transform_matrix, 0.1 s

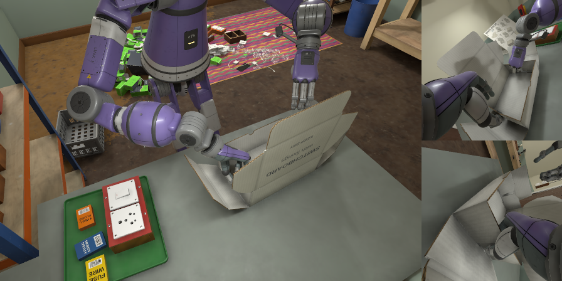R 500 -128 32, 52 -13 -84, 11 99 -9, 0, tips 15 37 124, 24 50 126, 7 50 123, -10 43 55. L 435 120 180, 11 -4 -99, -72 69 -11, 46, tips 15 -16 125, 21 -77 126, 4 -77 125, -13 -78 122. Base. Camera 820 -409 677, -58 35 -74, 54 84 -3
right matrix: -0.845 0.109 0.524 0.500 0.048 0.990 -0.130 -0.128 -0.533 -0.085 -0.842 0.032; gripper: 0.000; thumb: 0.015 0.037 0.124; index: 0.024 0.050 0.126; middle: 0.007 0.050 0.123; ring: -0.010 0.043 0.055
left matrix: -0.688 -0.718 0.108 0.435 -0.725 0.688 -0.041 0.120 -0.044 -0.106 -0.993 0.180; gripper: 0.046; thumb: 0.015 -0.016 0.125; index: 0.021 -0.077 0.126; middle: 0.004 -0.077 0.125; ring: -0.013 -0.078 0.122
base: 0.000 0.000 0.000

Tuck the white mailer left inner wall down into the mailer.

right matrix: -0.850 0.112 0.515 0.501 0.048 0.990 -0.136 -0.129 -0.525 -0.091 -0.846 0.027; thumb: 0.026 0.065 0.111; index: 0.021 0.040 0.122; middle: 0.005 0.039 0.118; ring: -0.010 0.043 0.056
left matrix: -0.679 -0.720 0.144 0.455 -0.731 0.681 -0.046 0.166 -0.065 -0.137 -0.988 0.184; gripper: 0.045; thumb: 0.015 -0.017 0.124
